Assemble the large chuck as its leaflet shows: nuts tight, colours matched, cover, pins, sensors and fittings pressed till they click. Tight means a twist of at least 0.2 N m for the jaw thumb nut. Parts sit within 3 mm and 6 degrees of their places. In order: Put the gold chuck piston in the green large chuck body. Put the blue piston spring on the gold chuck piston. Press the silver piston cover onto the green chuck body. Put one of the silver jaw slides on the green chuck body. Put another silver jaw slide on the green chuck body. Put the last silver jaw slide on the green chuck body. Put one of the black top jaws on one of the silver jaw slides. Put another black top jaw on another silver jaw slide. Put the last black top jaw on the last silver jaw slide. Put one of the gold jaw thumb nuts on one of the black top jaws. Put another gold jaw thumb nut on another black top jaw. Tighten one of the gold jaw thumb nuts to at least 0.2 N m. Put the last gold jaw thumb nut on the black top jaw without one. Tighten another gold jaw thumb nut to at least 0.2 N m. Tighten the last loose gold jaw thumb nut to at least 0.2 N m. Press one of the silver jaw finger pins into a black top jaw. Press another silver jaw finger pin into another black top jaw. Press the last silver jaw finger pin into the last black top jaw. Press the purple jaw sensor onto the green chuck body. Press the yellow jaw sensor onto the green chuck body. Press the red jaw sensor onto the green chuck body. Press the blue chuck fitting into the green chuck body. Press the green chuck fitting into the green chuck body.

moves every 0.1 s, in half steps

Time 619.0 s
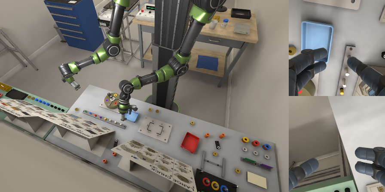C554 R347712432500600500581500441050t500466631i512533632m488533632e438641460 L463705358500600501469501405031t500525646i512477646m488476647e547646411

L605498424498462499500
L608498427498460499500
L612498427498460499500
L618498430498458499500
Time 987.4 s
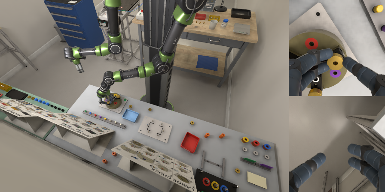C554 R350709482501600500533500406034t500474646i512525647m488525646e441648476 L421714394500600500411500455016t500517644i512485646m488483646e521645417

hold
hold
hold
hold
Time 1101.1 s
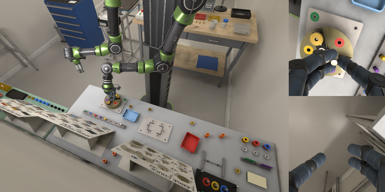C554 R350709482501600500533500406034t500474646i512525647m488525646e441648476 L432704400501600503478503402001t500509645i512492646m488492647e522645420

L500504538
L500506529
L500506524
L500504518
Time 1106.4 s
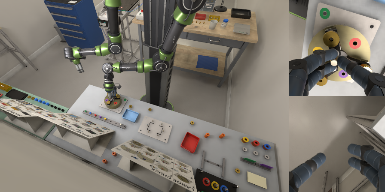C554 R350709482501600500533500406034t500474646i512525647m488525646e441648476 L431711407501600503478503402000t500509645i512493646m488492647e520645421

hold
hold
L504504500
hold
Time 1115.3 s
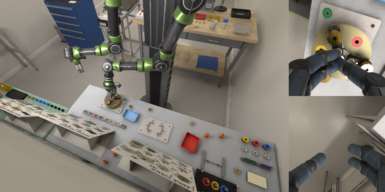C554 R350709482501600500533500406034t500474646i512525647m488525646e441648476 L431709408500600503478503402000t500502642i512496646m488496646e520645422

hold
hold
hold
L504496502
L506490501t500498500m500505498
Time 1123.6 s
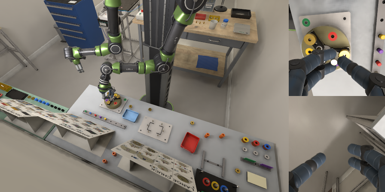C554 R350709482501600500533500406034t500474646i512525647m488525646e441648476 L427699397502600504446504416001t500509645i512490646m488492646e522645419

L477500567
L479506559
L485518546
L491526529
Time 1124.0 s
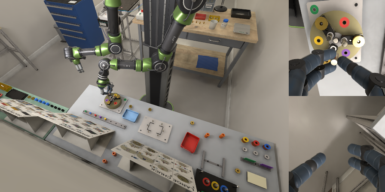C554 R350709482501600500533500406034t500474646i512525647m488525646e441648476 L423700407502600504446504416001t500509645i512490646m488492646e518644421

L498530514
L500522504
hold
hold
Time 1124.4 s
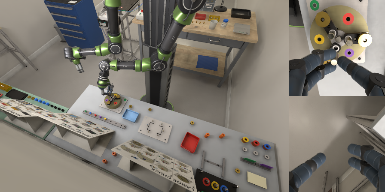C554 R350709482501600500533500406034t500474646i512525647m488525646e441648476 L422704409502600504446504416001t500509645i512490646m488492646e517644421

hold
hold
L504502502
L504506502
L504510502
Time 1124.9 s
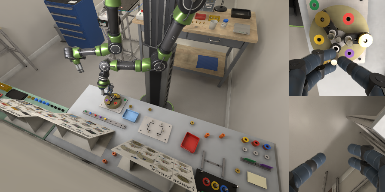C554 R350709482501600500533500406034t500474646i512525647m488525646e441648476 L422705409502600504446504416001t500509645i512490646m488492646e517644421

L502512501
L502512501
L504512502
L504510502
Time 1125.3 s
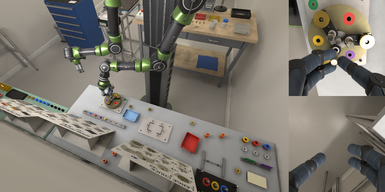C554 R350709482501600500533500406034t500474646i512525647m488525646e441648476 L422707409502600504446504416001t500509645i512490646m488492646e517644421

L504510502
hold
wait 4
L502500501
hold
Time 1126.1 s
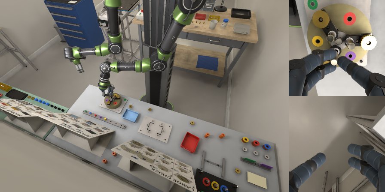C554 R350709482501600500533500406034t500474646i512525647m488525646e441648476 L422709409502600504446504416001t500509645i512490646m488492646e517644421

L502502501
L503502499
L503504499
L503504499
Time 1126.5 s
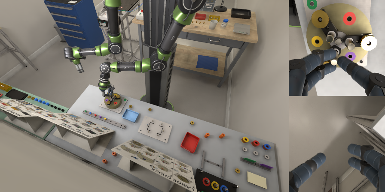C554 R350709482501600500533500406034t500474646i512525647m488525646e441648476 L422709409502600504446504416001t500509645i512490646m488492646e517644421

L502504501
hold
L502502501
L504502500
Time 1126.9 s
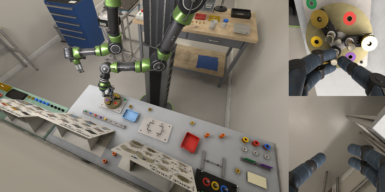C554 R350709482501600500533500406034t500474646i512525647m488525646e441648476 L422710409502600504446504416001t500509645i512490646m488492646e517644421

L504504500
hold
hold
L502502501
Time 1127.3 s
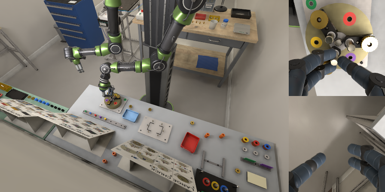C554 R350709482501600500533500406034t500474646i512525647m488525646e441648476 L422710409502600504446504416001t500509645i512491646m488493646e517644421

hold
hold
Li500504499m500501500
hold
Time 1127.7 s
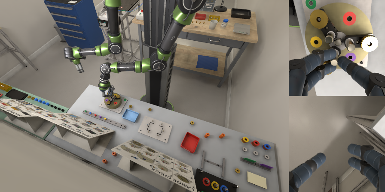C554 R350709482501600500533500406034t500474646i512525647m488525646e441648476 L422711409502600504446504416001t500509645i512491646m488492646e517644421

hold
Lt500499500i500502500
Lt500499500i500499500m500500499
Lt500502500i500498500m500498500
Lt500503500i500497500m500497500
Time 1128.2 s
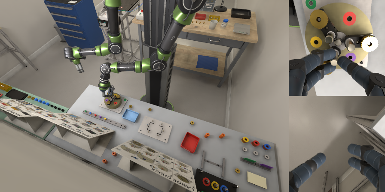C554 R350709482501600500533500406034t500474646i512525647m488525646e441648476 L422711409502600504446504416003t500511645i512490647m488492646e517644421

hold
hold
Lt500504500i500495500m500494501
L504496502t500504500i500494500m500493501
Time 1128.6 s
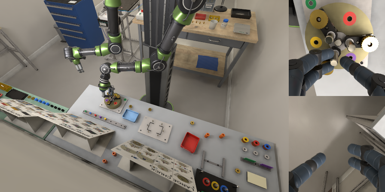C554 R350709482501600500533500406034t500474646i512525647m488525646e441648476 L422711409502600504446504416010t500514645i512486647m488488646e517644421

L504492502i500496500
L504488502t500502500i500499500m500498500
L504484502
L504478502
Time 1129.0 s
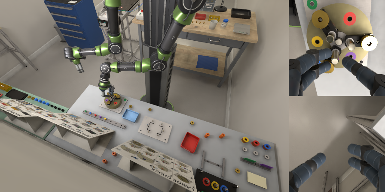C554 R350709482501600500533500406034t500474646i512525647m488525646e441648476 L422709409502600504446504416016t500517645i512484647m488484647e517644421

L504476502
L505478503
L503484504
L504490502
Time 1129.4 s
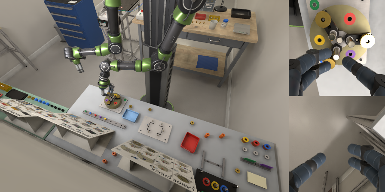C554 R350709482501600500533500406034t500474646i512525647m488525646e441648476 L423706410502600504446504416016t500517645i512484647m488484647e518644421

hold
hold
hold
L503498504t500496500i500504500m500504500
L504500506t500495500i500505500m500505500
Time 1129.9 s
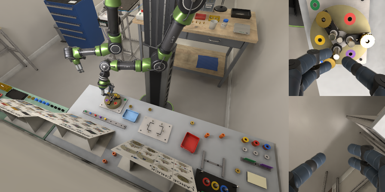C554 R350709482501600500533500406034t500474646i512525647m488525646e441648476 L423706410502600504446504416012t500515645i512485647m488486647e518644421

L505500507i500505500m500505500
L507500508t500495500i500505500m500505500
Lt500495500i500505500m500505500
Lt500495500i500505500m500505500
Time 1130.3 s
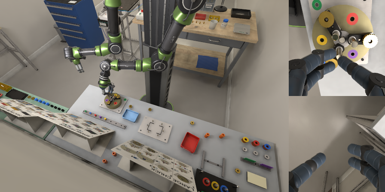C554 R350709482501600500533500406034t500474646i512525647m488525646e441648476 L423706411502600504446504416001t500509645i512491647m488492647e518644422

Lt500495500i500505500m500505500
Lt500497499i500503499m500503499
Lt500494498i500505498m500505498
Lt500492496i500507497m500507497
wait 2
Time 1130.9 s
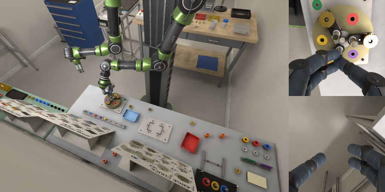C554 R350709482501600500533500406034t500474646i512525647m488525646e441648476 L423706411502600504446504416000t500504644i512496646m488496646e518644422

hold
L502502501
hold
L502504501
hold
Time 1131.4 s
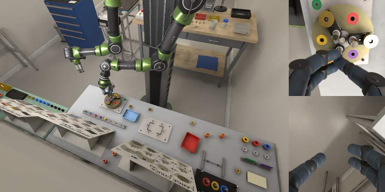C554 R350709482501600500533500406034t500474646i512525647m488525646e441648476 L423706411502600504446504416000t500504644i512496646m488496646e518644422

L504504500
L504504500
L504504500
hold
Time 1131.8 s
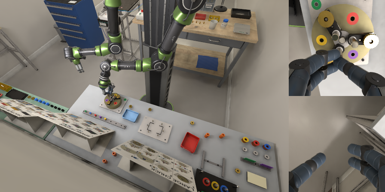C554 R350709482501600500533500406034t500474646i512525647m488525646e441648476 L423707411502600504446504416000t500503644i512496646m488496646e518644422

L504504502
hold
hold
hold
L504506500
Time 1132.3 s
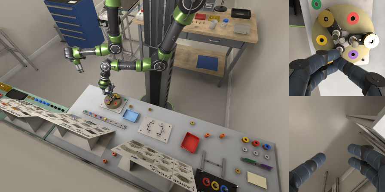C554 R350709482501600500533500406034t500474646i512525647m488525646e441648476 L423707411502600504446504416000t500503644i512496646m488496646e518644422

L504512500
L505514498
L505514498
L505514498
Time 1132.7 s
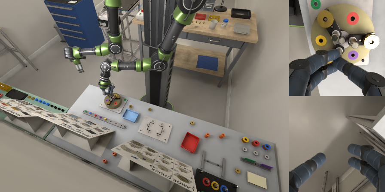C554 R350709482501600500533500406034t500474646i512525647m488525646e441648476 L423708411501600504446504416000t500502643i512496646m488496646e518644422

hold
L504512500
L504512500
L504514500
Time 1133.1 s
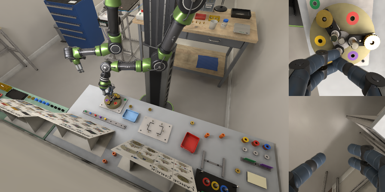C554 R350709482501600500533500406034t500474646i512525647m488525646e441648476 L423709411501600504446504416000t500502643i512496646m488496646e518644422

hold
L506516501
hold
L506516501
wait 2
L508516502
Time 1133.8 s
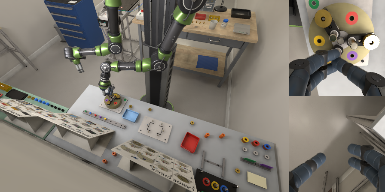C554 R350709482501600500533500406034t500474646i512525647m488525646e441648476 L423709410501600503446504416000t500501642i512496646m488496646e517644422

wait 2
L508502502
L509490500t500498500
L520470496t500503501i500499499m500500499
R507498495t500504500i500496500m500497500 L534456490t500514502i500489500m500489500
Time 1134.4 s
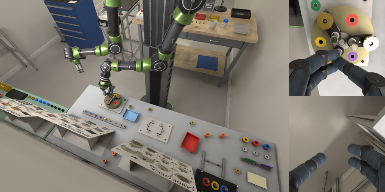C554 R349709482501600500533500406034t500474646i512525647m488525646e441648476 L424706410502600504446504416000t500503643i512495646m488496646e519645422

R520498467500498500500t500505500i500495500m500496500 L564458477500496500500t500520502i500483500m500483500
R537498436500496500500m500496500 L593472467500490500500t500519502i500483501m500483501
R548500412t500503499m500498500 L612484460498486499500t500511501
R554502402500496500500t500501500m500499500 L618488457498486499500
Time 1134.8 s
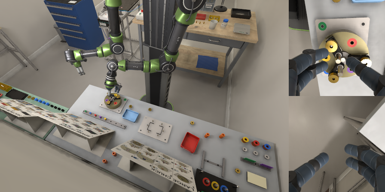C554 R355709472501600501535500406024t500479645i512520647m488521646e444648476 L438702405501600504450504413028t500523645i512478646m488479647e531647421

R555504400499494502500 L618490457498486499500
R553504399 L616492458498486499500
R553504399498494499500 L616492458498484499500
R553502399 L618492457498484499500
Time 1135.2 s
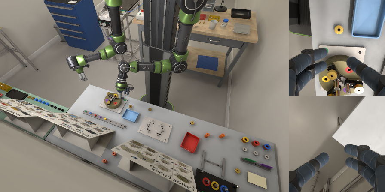C554 R363710454500600501538501407024t500479646i512520646m488521646e448649476 L457700397501600503458503409029t500524645i512477646m488478647e548649421

R553502399498494499500 L618490457498486499500
R553500399 L618488457498486499500
R551500398498494499500 L618490457498486499500
R551502398498494499500 L618492457498484499500
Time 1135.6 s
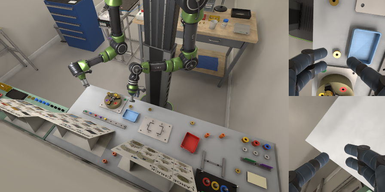C554 R372710437500600501540501409024t500479646i512520646m488521646e447649474 L477699390501600503466503406029t500524645i512477646m488478647e564647425

R551504398498494499500 L617492458498484499500
R553504399 L617492458498486499500
R552502401498496499500 L617492458497486501500
R552502401498494499500 L617492458496486500500
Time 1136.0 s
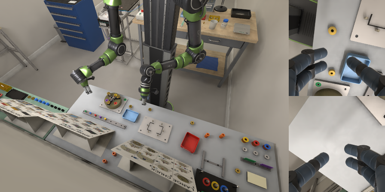C554 R380711420500600501543501410024t500479646i512520646m488521646e445648470 L496697382500600502474502404029t500524645i512477646m488478647e577643435

R552504401498494499500 L616490460496484498500
R552504401498494499500 L609490461496486498500
R548508408 L579492473498490499500
R544514417 L543496485
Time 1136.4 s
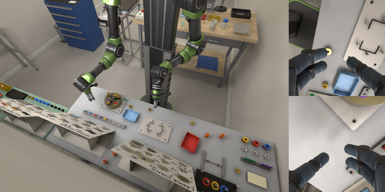C554 R389712404499600500546501411024t500479646i512520646m488521646e442647462 L512696377500600501481501402029t500524645i512477646m488478647e580638450

R541518424
R538520425
R537520427
R536522429 L501500503
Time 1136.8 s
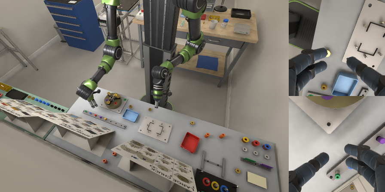C554 R395716391500600500546500411024t500479646i512520646m488521646e440645453 L513696376501600501481501402029t500524645i512477646m488478647e579637452

R536520429
R536520429
R538520430
R535520432
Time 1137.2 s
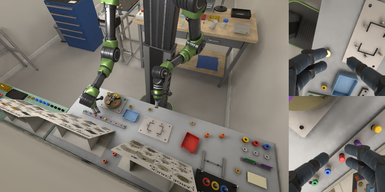C554 R401720379500600500546500411024t500479646i512520646m488521646e438641443 L513696376501600501481501402029t500524645i512477646m488478647e580637452

R527520449
R518518467
R511520481
R508518488
